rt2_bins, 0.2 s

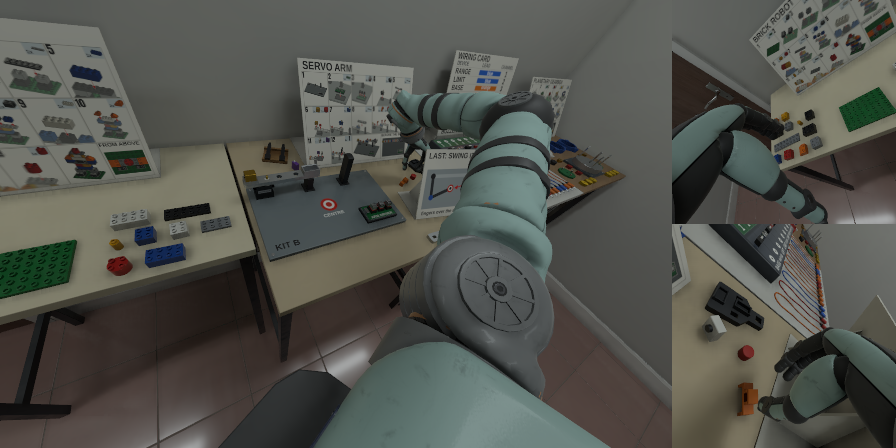R 340 -740 870, -6 1 -100, -65 -76 3, 30, tips 13 18 104, 17 61 106, 3 61 105. L 492 251 1102, 0 0 -100, -100 0 0, 81, tips 13 10 103, 18 -89 104, 3 -90 105. Base. Head -49 41. Camera 174 -65 1261, 32 -57 -75, -73 -66 19

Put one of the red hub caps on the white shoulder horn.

0 124 98 116 124 125 107 157 128 128 128 128 128 128 128 128 128 128 128 128 128 128 128 0 128 128 128 128 128 128 128 128 128 128 128 128 128 128
